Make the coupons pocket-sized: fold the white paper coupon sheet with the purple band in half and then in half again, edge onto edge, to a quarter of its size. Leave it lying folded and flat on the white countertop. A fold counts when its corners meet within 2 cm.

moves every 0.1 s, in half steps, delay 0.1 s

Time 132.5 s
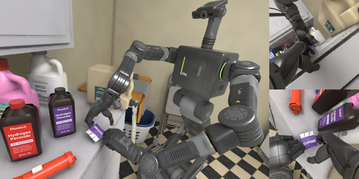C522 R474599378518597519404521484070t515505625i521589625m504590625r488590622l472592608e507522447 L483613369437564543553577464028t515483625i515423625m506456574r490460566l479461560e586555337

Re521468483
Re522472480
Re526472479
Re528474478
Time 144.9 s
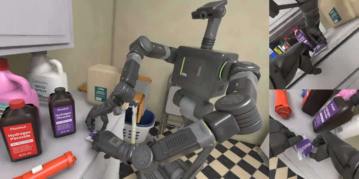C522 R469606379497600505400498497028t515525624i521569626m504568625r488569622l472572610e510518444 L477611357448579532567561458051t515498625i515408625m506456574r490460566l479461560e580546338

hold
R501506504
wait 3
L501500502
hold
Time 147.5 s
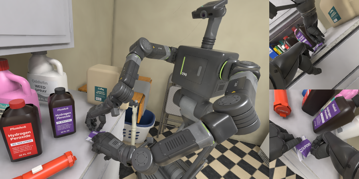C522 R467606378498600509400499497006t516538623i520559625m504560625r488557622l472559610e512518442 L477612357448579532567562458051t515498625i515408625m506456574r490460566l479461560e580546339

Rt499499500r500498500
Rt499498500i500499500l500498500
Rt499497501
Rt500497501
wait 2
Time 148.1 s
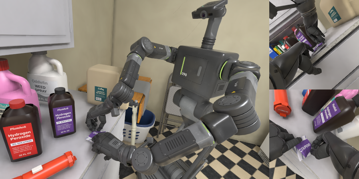C522 R467606378499600509400499497008t515536623i520559625m504559625r488554622l472556610e512518442 L477612357448579532567562458051t515498625i515408625m506456574r490460566l479461560e580546338

R500496504497500503500t500498500i501500500m500501500r500501500l500501500
R495488504492500507500t500497501i501502501m500502501r500504500l500504500
R501486504t500491501i500508501m500508501r500508499l500509500e495488509
R512490504497500503500t500491501i500510501m500509501r500513500l500512500e494496507
R516504502t500493500i500507500m500507500r500510500l501509500e495510504
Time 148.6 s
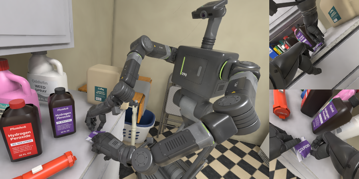C522 R467604378495600505400495497019t515530624i521563626m504564625r488560621l472562610e511516444 L477612357448579532567562458051t515498625i515408625m506456574r490460566l479461560e580546339

R511512500r500507500l500507500e494522502
R504512500
Rr500501500
hold
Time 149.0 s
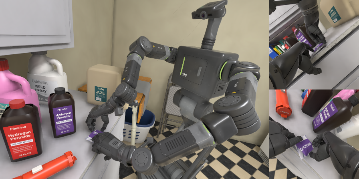C522 R469606378495600505400495497027t514526624i521568626m504569625r488569621l472571610e510518444 L477612357448579532567561458051t515498625i515408625m506456574r490460566l479461560e580547338

Rt501498501
Rt502498501
R501504504499500503500t501500501i500499500m500499500r500495500l500495500
R503504503500500506500t501505499i500496499m500498499r500493500l500493500
R503506503499500509500t502509498i500494499m500497499e500508500
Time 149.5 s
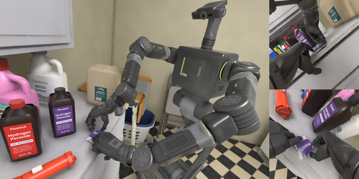C522 R469606378494600505400494497027t514526624i521568625m504568625r488567621l472569610e510518444 L477612357448579532567561458051t515498625i515408625m506456574r490460566l479461560e580547338

R501506504500500511500
R495506504500500511500e496516501
R495504504502500510500m500498500r500499500l501499500
R495504504500500506500t501502500i500499500l501498500
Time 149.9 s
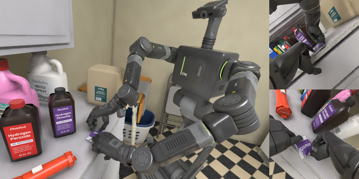C522 R468606378488599505401488497016t515533622i521563625m504566624r488562621l472564610e510520444 L477612357448579532567562458051t515498625i515408625m506456574r490460566l479461560e580546339

Rt501502500i500498500r500498500
Rt501503500m500499500
R500504504m500499500r500498500l500499500
Rt501503500i500498500m500498500l500498500
hold
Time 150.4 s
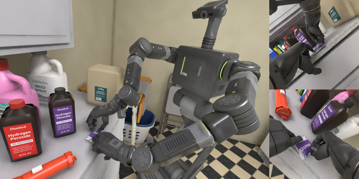C522 R468606378486599505401486497011t515536623i521561625m504563624r488559621l473561610e510520444 L477612357448579532567562458051t515498625i515408625m506456574r490460566l479461560e580546339

Rt500503500i500498499r500499500
R500504504i500498499m500499500r500498500l500499500e512492491
Rm500499500e520488479
Rt500502500i500498500l500499500e527482476
Rm500499500r500499500
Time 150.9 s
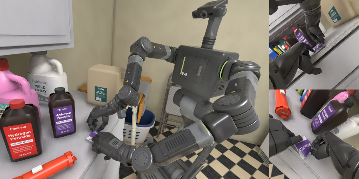C522 R468606378486599505401486497008t515537622i521559624m504561624r488558621l473560610e513517441 L477612357448579532567562458051t515498625i515408625m506456574r490460566l479461560e580547339

Rm500499500l500499500
Rt501502500i500498500m500498500r500499500l500498500
Rr500499500
Rr500499500
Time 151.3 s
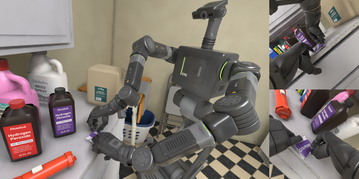C522 R468606378486599505401486497006t515539623i521558625m504560624r488557621l473558610e514516441 L477612357448579532567562458051t515498625i515408625m506456574r490460566l479461560e580546338

Rt500500501r500498500l500499500
R500500504t500498501 Li501500500
R498490505l500499500
R498480505i499500500e491494510
R497468503500500496500t500495501i500503501m500503501r500504501l499504500e483492522
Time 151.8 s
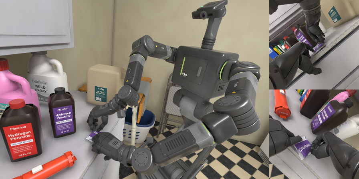C522 R468605378486599505401486497006t515538623i521557625m504559624r488555621l473557610e513515441 L477612357448579532567561458051t515498625i516408625m506456574r490460566l479461560e580546338

R498464505499500492500t500490501i500508501m500507501r500509500l499509500e474498527 Li500501500
R502466506499500487500t500488501i500510501m500509501r500512500l500513500e476498527 Li499500500
R507472506501500487500i500508500
R506480504r500506500l501506499
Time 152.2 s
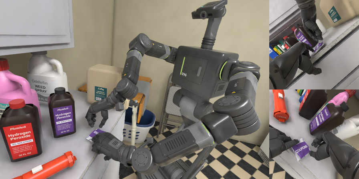C522 R468598379493600505400493497026t515526625i521567626m504568626r488566622l472569610e509514446 L477612357448579532567561458051t515498625i515408625m506456574r490460566l479461560e580546338

Rr500503500
Rl500501500
hold
hold
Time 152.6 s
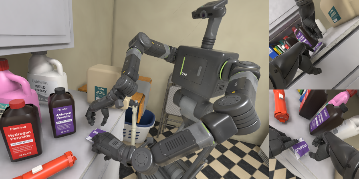C522 R468598379495600506400495497029t515525625i521569625m504569626r488569622l472571609e509513447 L477612357448579532567561458051t515498625i515408625m506456574r490460566l479461560e580546338

hold
Re513490489
Re521482483
Re526478479
hold
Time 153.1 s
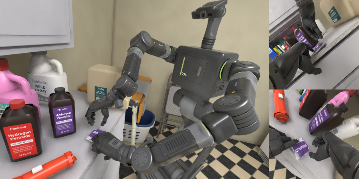C522 R468598379495600506400495497029t515525625i521569625m504569626r488569622l472571609e512510444 L477612357448579532567561458051t515498625i515408625m506456574r490460566l479461560e580546338

R501496502
hold
hold
hold
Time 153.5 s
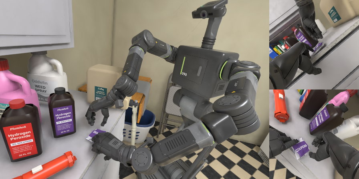C522 R468598379495600506400495497029t515525625i521569625m504569626r488569622l472571609e513510444 L477612357448579532567561458051t515498625i515408625m506456574r490460566l479461560e580546339

hold
R503512501499500503500t500502500i500499500m500498500r500499500l500499500
R504528499498498505500t500504499i500498499m500498499r500498500l500498500e495528498
R504534499t500509498i500496499m500497499l500498500e491536499
R500528500t500502500i500499500m500499500e488538503
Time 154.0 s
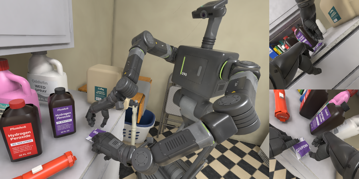C522 R469601378493600505400493496025t515527624i521567625m504567625r488568622l472570609e512514443 L477612357448579532567562458051t515498625i515408625m506456574r490460566l479461560e580546339

R498520501t500504499i500499500m500499500r500497500l500496500e492530501
R501518502t500505499i500497500m500498500r500495500l500494500e494526500
R501508502t500497500i500500501m499500500r500501500l500501500e496518500
Rt500495501m500501500r500502500l500503500e499510498
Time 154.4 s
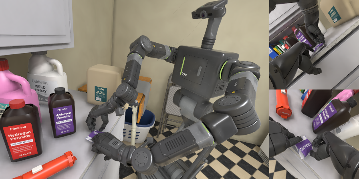C522 R468606378492600505400493496017t515533623i521565625m504565625r488564622l472565609e510518444 L477612357448579532567562458051t515498625i515408625m506456574r490460566l479461560e580546339

hold
Rt499494502
Rt499495501
R503496503t499494501
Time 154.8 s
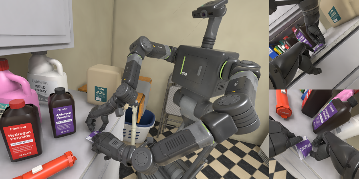C522 R468606378492600505400492497021t515530624i521566626m504566625r488567622l472569609e511518444 L477612357448579532567562458051t515498625i515408625m506456574r490460566l479461560e580546339

R503482503499498503500e491498510
R506478504500494504500t500495501e487496516
R509484505499492503500t501500500e483502517
R509502507500492500500t501502500e486510514
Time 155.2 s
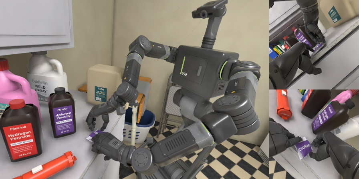C522 R469603378491599504401491494027t515524625i521566626m504566625r488567622l472569609e508517446 L477612357448579532567561458051t515498625i515408625m506456574r490460566l479461560e580546338

R506518504500496500500e487530510
R503524503t500502500e491534504
R501516504
hold
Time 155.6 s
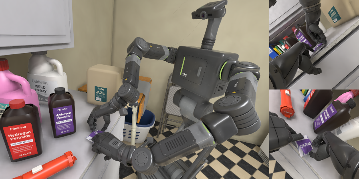C522 R470605378490599504401491492025t514527624i521566626m504566625r488567622l472569609e507521448 L477612357448579532567561458051t515498625i515408625m506456574r490460566l479461560e580547338

R500510504
hold
hold
Re509496490
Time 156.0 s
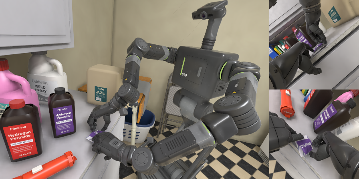C522 R470605378491599504401491492025t514527624i521566626m504566625r488567622l472569609e506521448 L477612357448579532567562458051t515498625i515408625m506456574r490460566l479461560e580547338

Rt501501500e518486480
Re526476474
Rt501501500e529478471
Rt502501500
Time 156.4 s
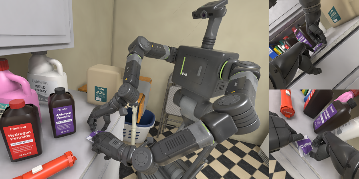C522 R470605378491600504401491492024t514527624i521566626m504566625r488567622l472569609e510516444 L477612357448579532567562458051t515498625i515408625m506456574r490460566l479461560e579547339

Re514496486
hold
hold
Rt502501501
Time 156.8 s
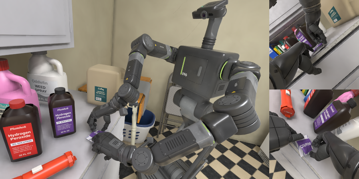C522 R470605378491600504401491492024t514527624i521566626m504566625r488567622l472569609e512515443 L477612357448579532567562458051t515498625i515408625m506456574r490460566l479461560e579546339

Rt502501501
Ri500499499m500499500l500499500
R500512504500500496500t501504499i500495499r500494500l500494500
R495512504501498491500t501508498i500493499m500498500r500493500l500493500e485518512
Rt501508498i500494499e484522513
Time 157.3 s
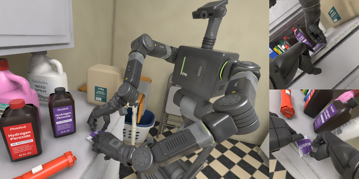C522 R470606378494600504401495491020t514528624i521562625m504565625r488562622l472564609e511515444 L477612357448579532567562458051t515498625i515408625m506456574r490460566l479461560e579547339

R493510505500496500500t502508498m500498499l500497500
R496510506500496504500t501506499r500498500
R496510506500496506500e494510507
R496510506500496506500e490518506
